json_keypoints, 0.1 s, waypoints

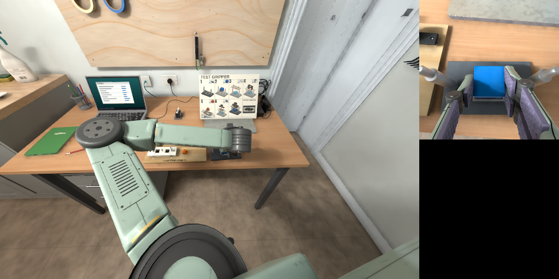R 635 -235 53, 60 -13 -79, -21 -98 0, 39. Base. Camera 233 -24 553, 67 -21 -71, -30 -95 0
{"arm": {"points": [563.4, -219.5, 148.0, 641.2, -205.8, 53.0, 628.6, -263.8, 52.8]}, "base": [0.0, 0.0, 0.000]}

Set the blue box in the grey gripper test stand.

{"arm": {"points": [564.1, -218.7, 148.3, 642.8, -199.3, 52.7, 627.3, -270.1, 53.0]}, "base": [0.2, 0.0, 0.000]}
